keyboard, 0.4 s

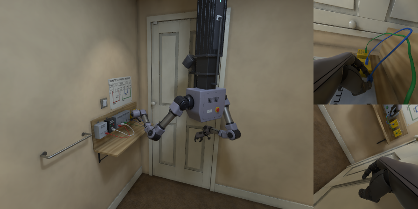R 463 855 1734, -2 90 43, -98 -11 17, 15, tips 14 25 124, 22 67 126, 5 43 74, -11 40 66, -27 38 59. L -274 577 1704, -61 67 43, -35 26 -90, 4, tips 15 -33 124, 21 -58 125, 5 -45 62, -12 -43 56, -28 -40 51. Base. Camera 1532, 0 24 97, 100 0 0

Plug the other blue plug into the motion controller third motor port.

R> x1 L> a9 w4 x4
